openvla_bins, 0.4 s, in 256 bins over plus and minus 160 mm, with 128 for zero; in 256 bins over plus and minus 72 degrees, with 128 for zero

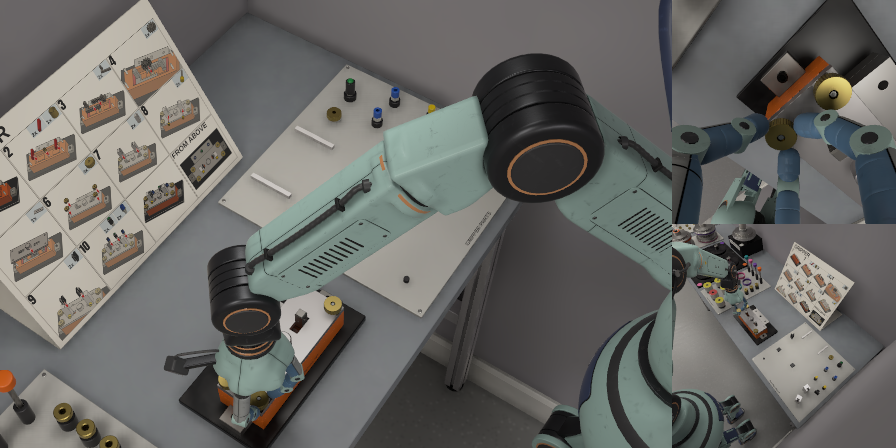R -97 217 1173, 0 59 81, 32 -77 55, 23, tips 0 -22 146, 17 7 146, -14 12 145. Base. Camera 1153, 0 -58 -81

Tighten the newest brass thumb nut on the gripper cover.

133 94 122 128 123 122 62 128 125 128 130 130 129 124 128 129 128 128 128
